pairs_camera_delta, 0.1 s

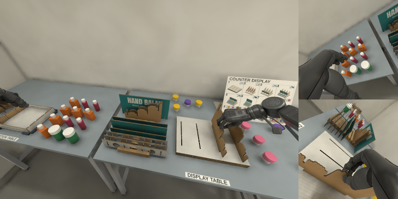R 398 148 622, -13 66 74, -97 -24 4, 0, tips 15 39 124, 24 54 125, 6 55 125, -10 43 56, -22 42 50. L -450 54 369, 0 78 63, 6 63 -78, 96, tips 15 12 123, 21 -106 124, 4 -106 125, -13 -107 122, -28 -104 102. Base. Head -3 39. Camera 1488, 0 -78 -62

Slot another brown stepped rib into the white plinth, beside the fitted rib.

R: position x=+0 y=+5 z=+4 grip=-1 thumb thumb_x=+0 thumb_y=+15 thumb_z=-6 index index_x=-2 index_y=-6 index_z=-2 middle middle_x=+0 middle_y=-7 middle_z=-3 ring ring_x=+0 ring_y=+0 ring_z=+0 little little_x=+0 little_y=+0 little_z=+0 | L: position x=+0 y=+0 z=+0 rotation rx=+0.0 ry=+0.0 rz=-0.1 | base forward=+0 left=+0 turn_left=+0.0
